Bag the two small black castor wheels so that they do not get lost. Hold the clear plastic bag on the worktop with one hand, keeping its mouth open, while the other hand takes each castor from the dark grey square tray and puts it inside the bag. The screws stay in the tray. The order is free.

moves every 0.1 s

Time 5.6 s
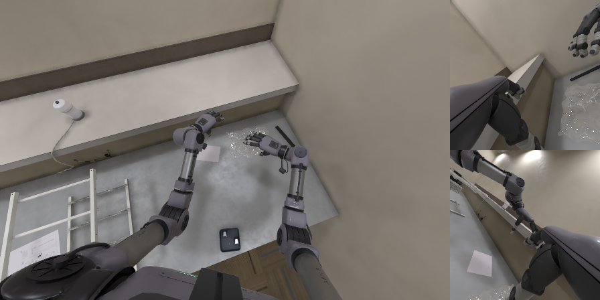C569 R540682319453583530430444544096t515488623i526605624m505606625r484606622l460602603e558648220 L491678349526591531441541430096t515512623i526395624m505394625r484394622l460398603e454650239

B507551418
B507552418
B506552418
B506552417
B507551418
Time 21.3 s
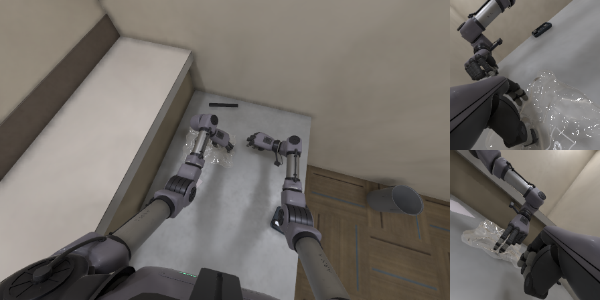C569 R530692332446581524426441533000t521544580i520547625m505544574r489540566l473538560e557642242 L494702331502600500405502531058t515487624i524413625m505415626r489460565l473463559e459639265

L499502498499500498500
hold
hold
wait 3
Li499507500m500507500
Li499514500m500511500
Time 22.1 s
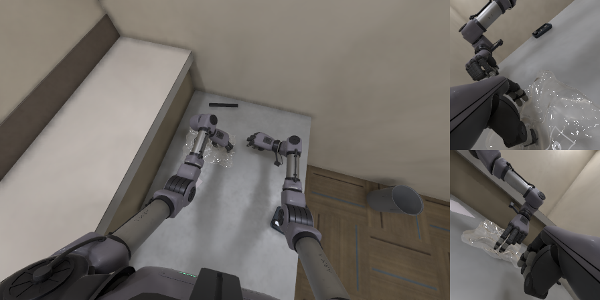C569 R530692332446581524426441533000t521544580i520547625m505544574r489540566l473538560e557642242 L494702331503600499405503531054t514487624i524417626m505419626r489460565l473463559e459639265

Li499513500m500511500
Li499509500m500511500
hold
hold
hold
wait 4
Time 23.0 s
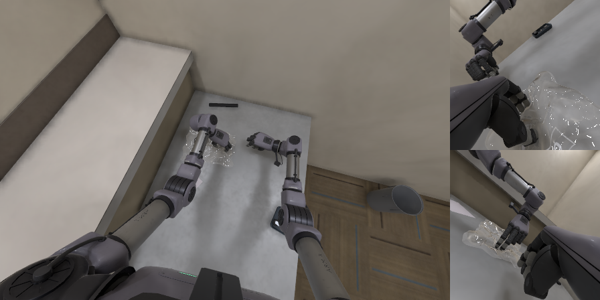C569 R530692332446581524426441533000t521544580i520547625m505544574r489540566l473538560e557642242 L494702331503600499405503531041t514487624i523429626m505432626r489460565l473463559e459639265

R490504493500499500500
R480508488501497501500
R475511485501497502500 L499503498
R477511486501497501500
R477510485500497501500
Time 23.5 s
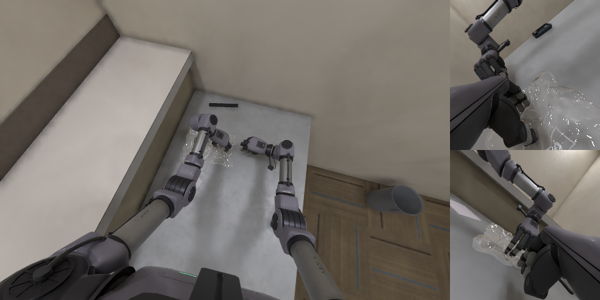C569 R521696326444580523426440529000t521544580i520547625m505544574r489540566l473538560e551645238 L494702331503600499405503531041t515487624i523429626m505432626r489460565l473463559e459639265

R479509487500497501500
R487506492
R496502497
hold
hold
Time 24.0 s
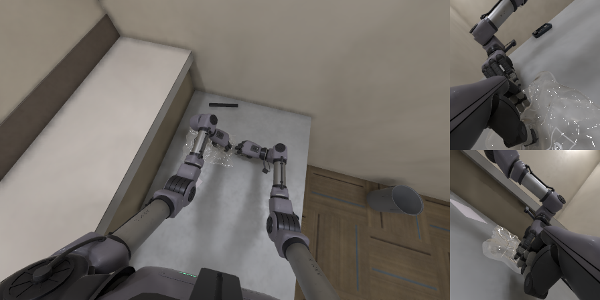C569 R515699323443579521426439527000t521544580i520547625m505544574r489540566l473538560e548646236 L494702331503600499405503531041t515487624i523429626m505432626r489460565l473463559e459639265

hold
hold
R497505501500500501500
R493510503
R492509503
R494506502
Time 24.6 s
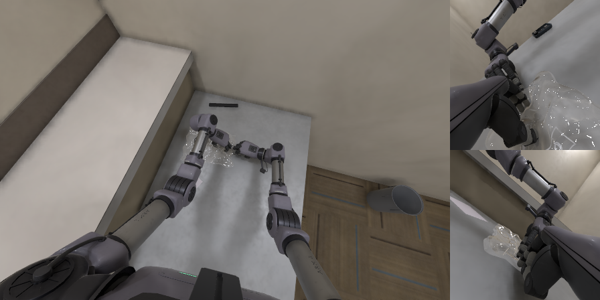C569 R512702324442579521426438527000t521544580i520547625m505544574r489540566l473538560e547645239 L494702331503600499405503531041t515487624i523429626m505432626r489460565l473463559e459639265

R497503500
R499501500
hold
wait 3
R499501499
R499502499
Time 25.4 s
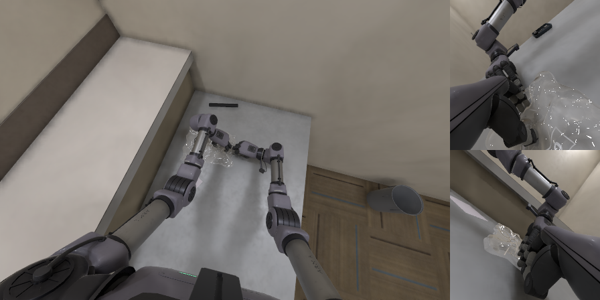C569 R512703324442579521426438527000t521544580i520547625m505544574r489540566l473538560e547644239 L494702331503600499405503531041t515487624i523429626m505432626r489460565l473463559e459639265

hold
R500501500
hold
hold
Ri500499500
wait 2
R500502499 L499503499t500496501i500504500m500504500r500500501l500500501
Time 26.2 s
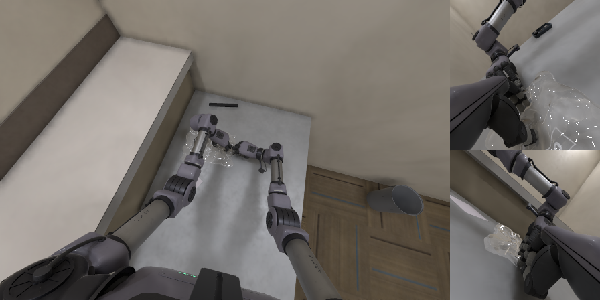C569 R511703324442579521426438527000t521544580i520547625m505544574r489540566l473538560e547644240 L494702331503600499405503531041t515487624i523429626m505432626r489460565l473463559e459639265

L497502499500500501500t500495501i499506500m500506500
L495502500t500495500i499506500m500506500
L495503500t500494500i499506500m500506500
L495502500t501493500i499506500m500506500
L496502500t500494500i499506500m500506500
